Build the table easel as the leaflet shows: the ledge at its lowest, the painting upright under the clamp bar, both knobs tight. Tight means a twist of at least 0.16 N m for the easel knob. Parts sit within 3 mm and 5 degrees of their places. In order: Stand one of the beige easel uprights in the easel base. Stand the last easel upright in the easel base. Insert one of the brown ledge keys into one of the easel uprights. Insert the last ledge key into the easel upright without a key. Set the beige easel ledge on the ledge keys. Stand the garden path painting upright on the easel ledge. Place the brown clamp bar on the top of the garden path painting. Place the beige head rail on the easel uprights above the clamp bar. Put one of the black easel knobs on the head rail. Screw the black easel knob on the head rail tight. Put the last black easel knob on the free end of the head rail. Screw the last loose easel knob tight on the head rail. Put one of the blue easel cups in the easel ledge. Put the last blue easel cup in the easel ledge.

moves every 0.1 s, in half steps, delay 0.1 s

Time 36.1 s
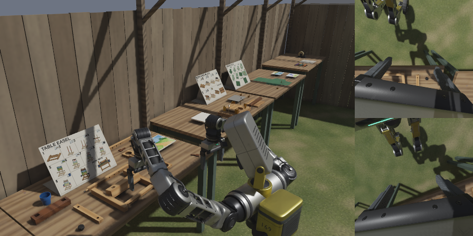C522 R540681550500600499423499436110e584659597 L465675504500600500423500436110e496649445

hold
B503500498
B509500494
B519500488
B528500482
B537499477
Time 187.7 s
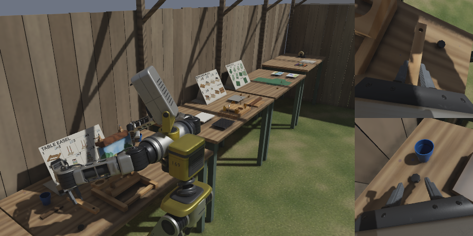C522 R415745740491576564599500515055e482670685 L369740561545585474456496410029e382675517

L423410530509454528500
L437406542512448525500
L452402554514446522500
L478406571516446515500
L502410586517446508500
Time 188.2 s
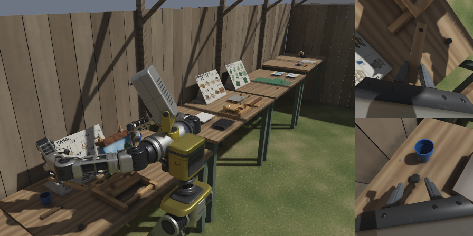C522 R415745740491576564599500515055e481669685 L350714572528596500502500400029e381664516

L522418592516448501500
L538424590517450494500
L555426584515454487500e499478516
L567424577513460481500e500474514
L577422570510464476500
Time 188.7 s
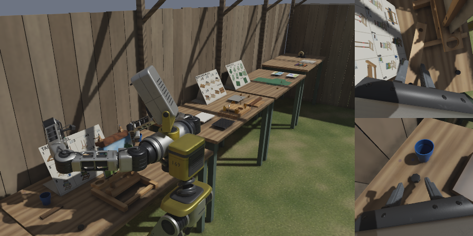C522 R415745740491576564599500515055e482670685 L357691596522594527549513414029e380657521

L584422560508466472500
L588422547504472470500
L592422534501476467500
L598426523497480466500
L598432512493484465500
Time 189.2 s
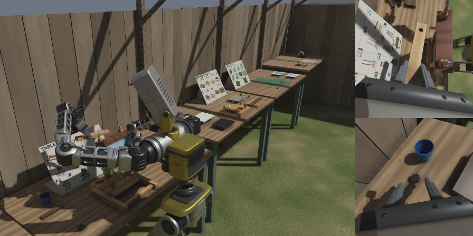C522 R415745740491576564599500515055e481670685 L380669611535585540574500433029e380651525

L583448503491488472500
L564468498493492479500
L535492495496496487500e503494494
L511510497
L501510499
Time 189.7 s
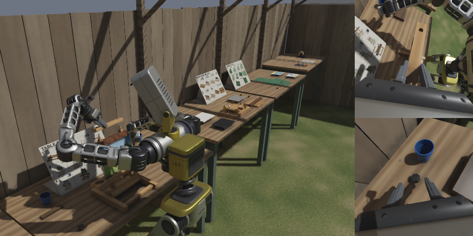C522 R415745740490576564599500515055e482670685 L400658612550578539579479442029e381647526

hold
hold
hold
L500502500
L500504500
L501506499
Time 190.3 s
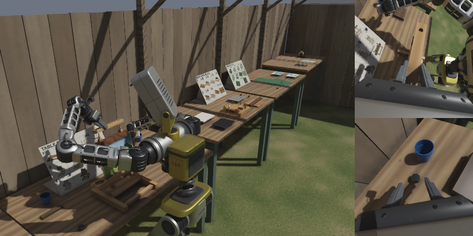C522 R415745740491576564599500515055e482670685 L400660612550577539579479442029e381648526

L501506499
L500506500
L500506500
L501508499
L501508499
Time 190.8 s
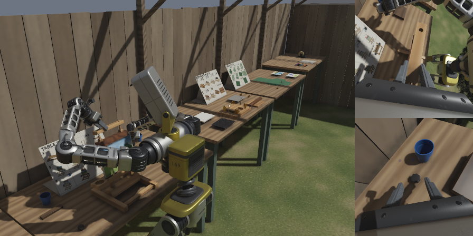C522 R415745740491576564599500515055e482670685 L401661612550577539579479442029e381649525

L501508499
L503510497
L503510497
L501510499
L501510499
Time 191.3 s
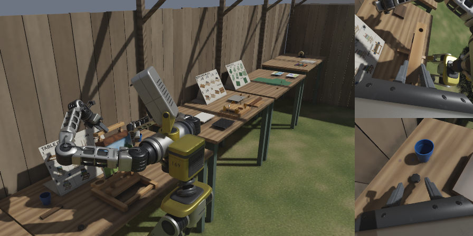C522 R415745740491576564599500515055e482670685 L401664611550577539579479442029e381650524

L501510499
L501510499
L501510499
L501510499
L501510499
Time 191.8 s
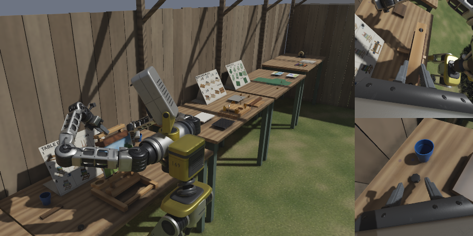C522 R415745740491576564599500515055e482670685 L402667611550577539579479442029e381651523

L501510499
L501510499
hold
L500502500
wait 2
L500502500500500500521
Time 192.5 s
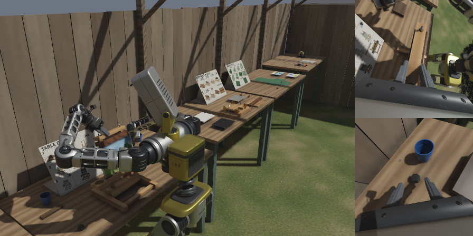C522 R415745740490576564599500515055e482670685 L402669611550577539579479442029e381653522

hold
hold
hold
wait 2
L493486493500500500505
L484474482
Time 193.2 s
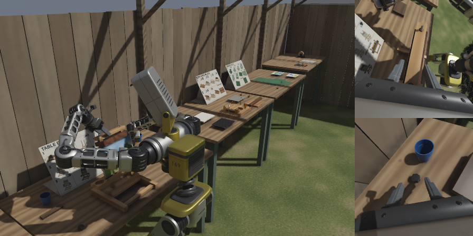C522 R415745740491576564599500515055e482670685 L402669611550577539579478442051e381653522

L469470464501500504500
L453476442503500508500
L450500426504498513500
L455528414506496517500e523516414
L465548410504498518500e533520404
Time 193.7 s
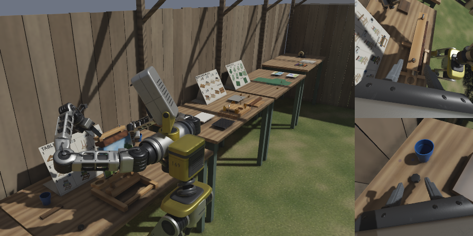C522 R415745740490576564599500515055e482670685 L391665596543580542581486442055e383652512

L474556410502498518500
L486566417497500517500
L498572422494504514500
L511578429492506511500
L518584436490506507500
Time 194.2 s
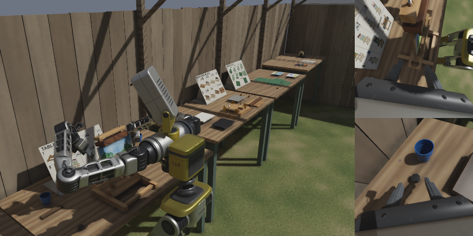C522 R415745740491576564599500515055e482670685 L387683572531586541581499442055e394659488

L512590442487504507500
L502592443486502509500
L492592442483498511500
L485592438480496514500
L480588432478496517500
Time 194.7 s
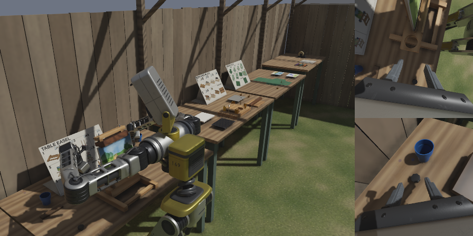C522 R415745740490576564599500515055e482670685 L388708556523593529581499441055e405662475

L478584428476496519500
L478578422475498520500
L481574420475502520500
L487572425478504517500
L491570435482504513500
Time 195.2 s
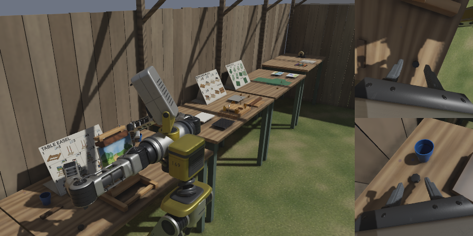C522 R415745740490576564599500515055e482670685 L382731535505600507581500442055e413661469

L495560462489502509500
L498544487
L499522499
L500506500
hold
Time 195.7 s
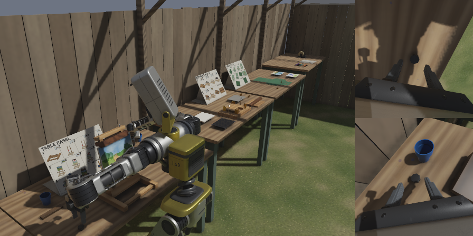C522 R415745740491576564599500515055e482670685 L381743528500600500580500441055e414660469

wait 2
L500506500
L500514500
L500528500
L501538499
L501542499
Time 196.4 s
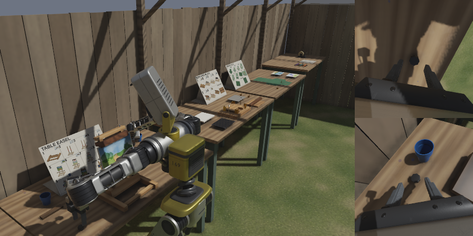C522 R415745740491576564599500515055e482670685 L382747528500600500580500441055e412661470

L501540501
L501528499
L500516497
hold
L500502500
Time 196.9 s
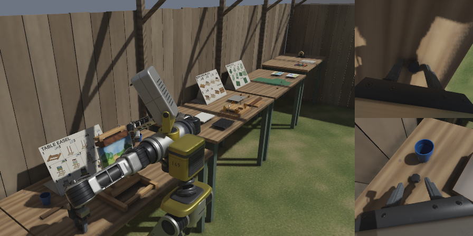C522 R415745740491576564599500515055e482670685 L382756528500600500580500441055e409663472

hold
hold
L500500500500500500460
L500500500500500500460
L500500500500500500460
hold
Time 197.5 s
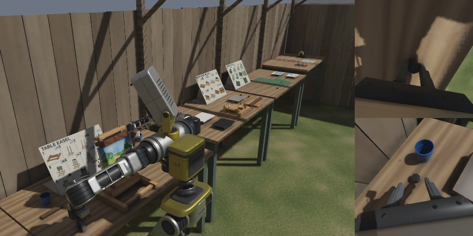C522 R415745740491576564599500515055e482670685 L382756528500600500580500441028e409663472

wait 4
L500486500
L499472501
L490452510499492496500
L478438517496484490500
R500500500 L468434527494476486500
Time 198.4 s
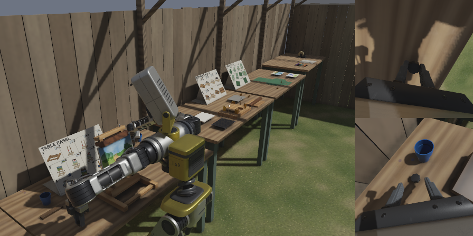C522 R415745740491576564599500515055e482670685 L380748529502600499583498444028e411662471

L464434540493472482500
L468428553490476476500
L478420562488482475500e436508563
L494416567486490478500e437496570
L505414564481498479500
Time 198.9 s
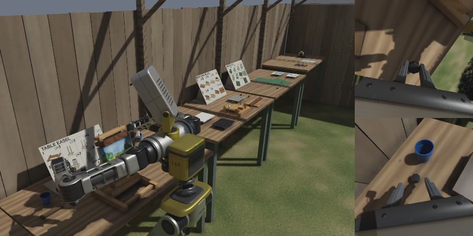C522 R415745740491576564599500515055e482669685 L373727542523597493590476464028e398665482

L512412559477502480500
Re500498500 L515410554476502485500e453476582
L515416539474502492500e467454574
L513422530473500496500e479428561
L512420528475496500500e491402561
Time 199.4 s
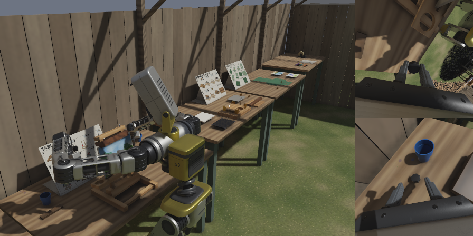C522 R415745740490576564599500515055e482669685 L376703557536589472585457471028e385659504

L510410532476490504500e505386564
L509404540479484510500e518386565
L508404547485480516500e529398562
L510410555492478520500e532416556
L515422565500478523500e529438551
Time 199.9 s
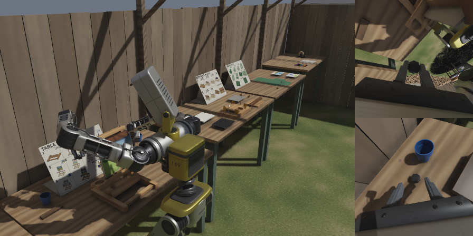C522 R415745740491576564599500515055e482669685 L379678568533586460592461492028e387630521

L518432576507478524500e524452546
L522440586513478521500e523462545
L525446592519480518500e524466544
L532452593521482515500e526470542
L538464587521484513500
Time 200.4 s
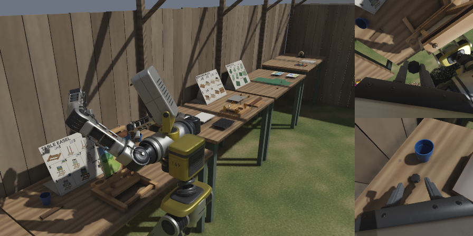C522 R415745740491576564599500515055e482669685 L385660590522594475598480508028e395617535

L537486568517486508500
L530506544511490506500
L519516518
L509516503
L501510499
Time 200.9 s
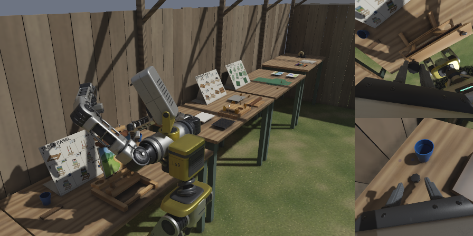C522 R415745740491576564599500515055e482669685 L393659603517598487598485515028e398613540

hold
hold
L500502497
L500504494
L499506493
L499506493
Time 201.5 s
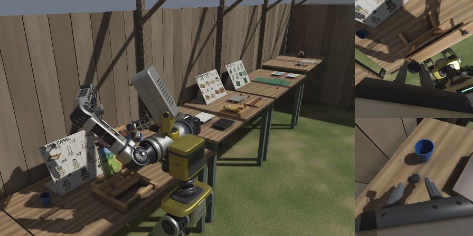C522 R415745740491576564599500515055e482669685 L393660603518598487598484515028e398613539

hold
hold
hold
L500500500501500501500
hold
L501502499
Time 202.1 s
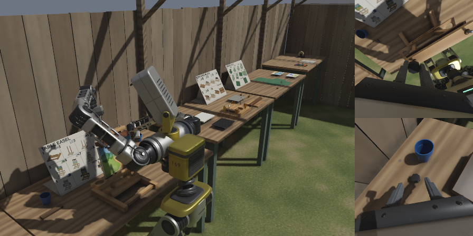C522 R415745740491576564599500515055e482669685 L393661602517598488598485515028e398614538

L503506500
hold
L500504500
L500504500
L501504499
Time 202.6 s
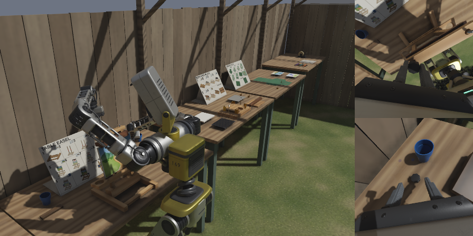C522 R415745740491576564599500515055e482669685 L393662602517598488598485515028e397614538

L501506499
L499506499
L500510497
L501514499
L499500501
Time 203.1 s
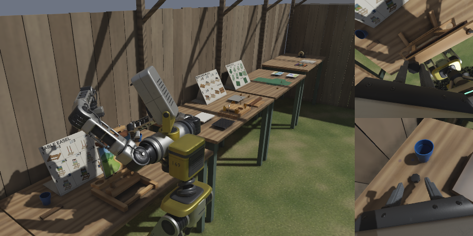C522 R415745740490576564599500515055e482669685 L393662602517598488598485515028e397614537

hold
hold
hold
hold
hold
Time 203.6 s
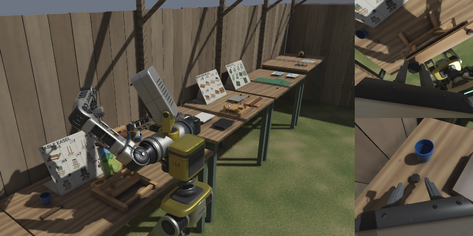C522 R415745740491576564599500515055e482669685 L393662602517598488598485515028e397614538

L501502499501500501500
L503504497501500504500
L503504500497500503500
L501504501494500500500
L501504501496500496500
L500504500500500492500
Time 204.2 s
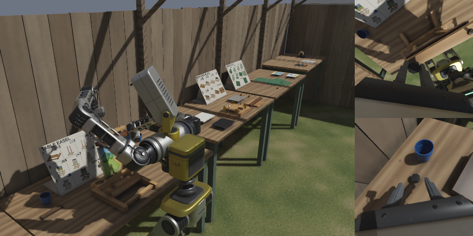C522 R415745740490576564599500515055e482669685 L393662602515598487598487515028e398614538

L500504500503500494500
L500504500506498500500
L501502499503500503500
L500502497497502503500
hold
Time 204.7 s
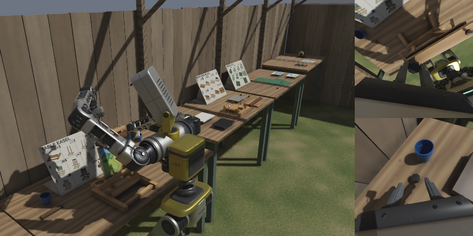C522 R415745740491576564599500515055e482669685 L393662602518598489597484516028e397614537

L500504500
hold
hold
L500500500
L500498500
L501494501
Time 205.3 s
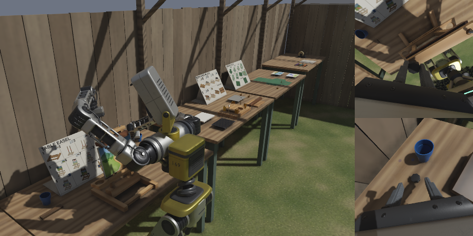C522 R415745740491576564599500515055e482669685 L393662602517598488598485515028e397614538

L501492501
hold
hold
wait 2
L501500501
L503502500
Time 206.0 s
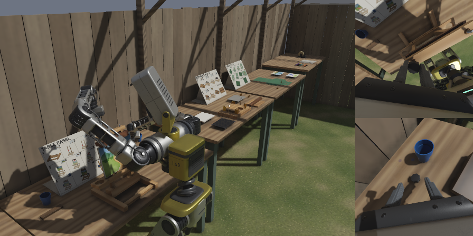C522 R415745740491576564599500515055e482669685 L393661602517598488598485515028e397614538

L503504500
L501504499
L501506499
L501506499
L501506499
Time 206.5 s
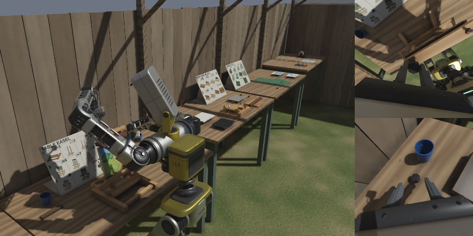C522 R415745740491576564599500515055e482669685 L394662602517598488598485515028e397614538

L501508499
L501508499
L500506500
L500502500
hold
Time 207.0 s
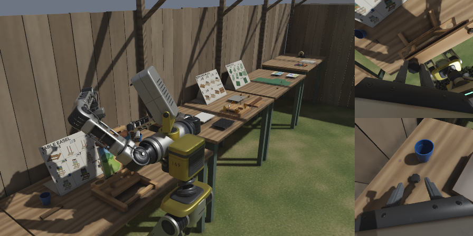C522 R415745740491576564599500515055e482669685 L394664602517598488598485515028e397615537

hold
L500502500508542494500
L500502500514584489500e484518499
L500502500517596489500e484520502
L500502500518598487500e483524500
L500502500518598487500e483526500
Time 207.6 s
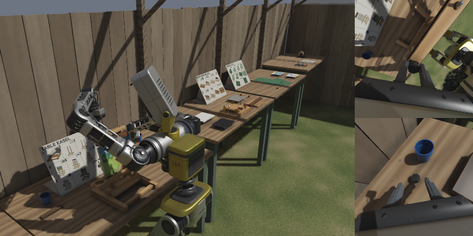C522 R415745740490576564599500515055e482669685 L394664602517598488591479465028e394618537

L500502500517598489500e484524502
L500502500517598489500e484524502
L500502500518598487500e484524502
L500502500518598487500e493514501
L500502500518598487500e497506500
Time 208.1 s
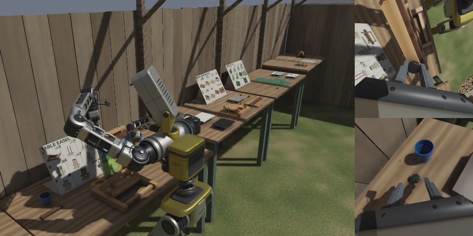C522 R415745740491576564599500515055e482669685 L395664602518598488522484404028e390625538

L500502500517598489500e499502501
L500502500517598489500e499502501
L500502500518600487500e494510503
L500502500518600487500e490520504
L500502500517598489500e489522506
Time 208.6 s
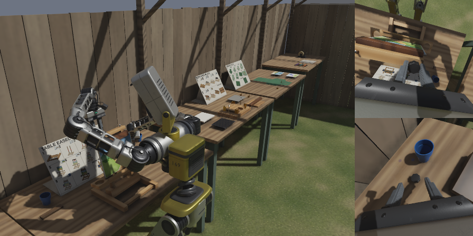C522 R415745740490576564599500515055e482669685 L395664602518598488433503426028e389626538

L500502500514590489500e489520506
L500502500510556493500
hold
L500500500500504500500
hold
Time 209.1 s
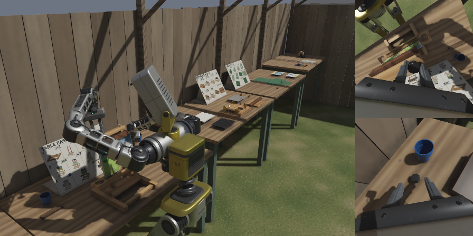C522 R415745740491576564599500515055e481669685 L395664602518598487403515480028e387630539

hold
L500500500492456506516
L500500500483412511500
L500500500482400513500e523460491
L500500500482400513500e527454490
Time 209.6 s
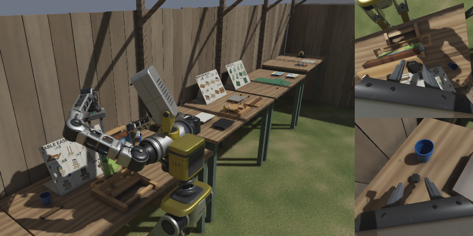C522 R415745740491576564599500515055e481669685 L395664602518598487414509450044e387629539

L500498500483398514500e520466494
L500500500483398514500e516474496
L500500500482400513500e517476497
L500500500482400513500e517476500
L500500500482400513500e518474498
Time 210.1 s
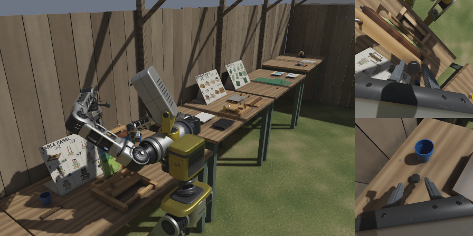C522 R415745740491576564599500515055e482669685 L395664602518598487494488401044e393619537

L500500500483400511500e518474498
L500500500482398513500e514482500
L500500500483398514500e516484501
L499500499483400514500e521478501
L500500500482400513500e524474504
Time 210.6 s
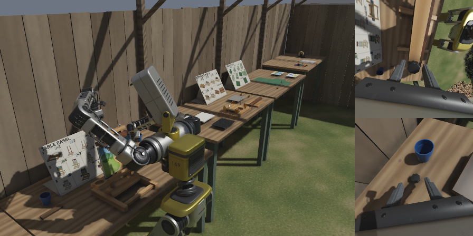C522 R415745740491576564599500515055e482670685 L394664602518598488579479443044e398613538

L500500500482400513500e520480505
L500500500482400513500e506494500
L500500500482400513500e503498500
L500500500483398514500e503496500
L501500501483398514500e501500499
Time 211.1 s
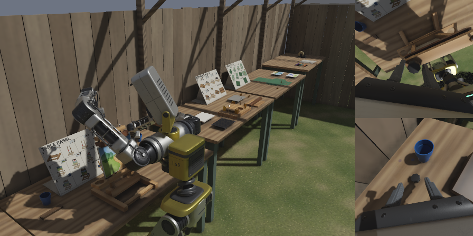C522 R415745740491576564599500515055e482669685 L394664602517598488592488536044e402609538

L500500500482400513500e499502499
L500500500482400513500e499500501
L500500500482398513500e500500500
L500500500482398513500e499502499
L500500500483406511500e504496501
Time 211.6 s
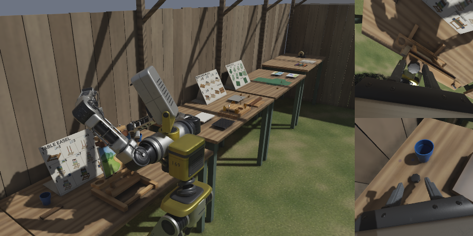C522 R415745740491576564599500515055e482669685 L394664601517598487521509597044e402609538

L500500500490442507500
hold
hold
hold
L500500500500500500460
